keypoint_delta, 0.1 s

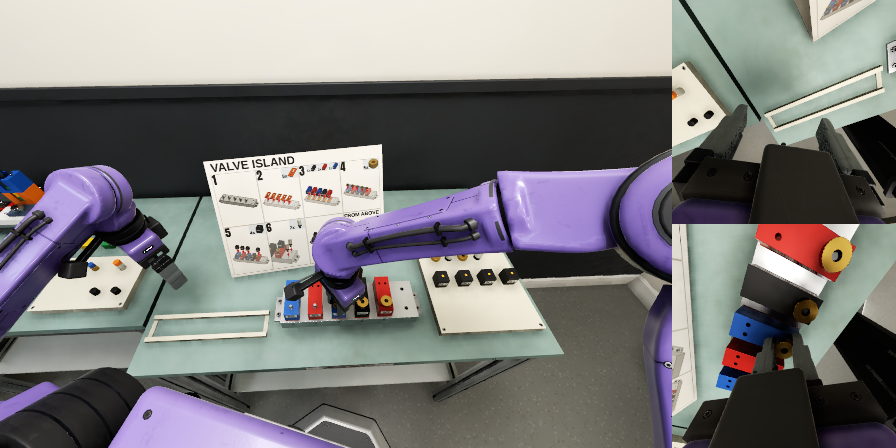R 6 532 240, 0 100 0, 61 0 -79, 23. L -359 463 282, 0 100 0, 84 0 -54, 92. Base. Head 14 49. Camera 610, 0 75 66, 100 0 0

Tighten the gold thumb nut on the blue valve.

R500498500514500482485500518 L500500500
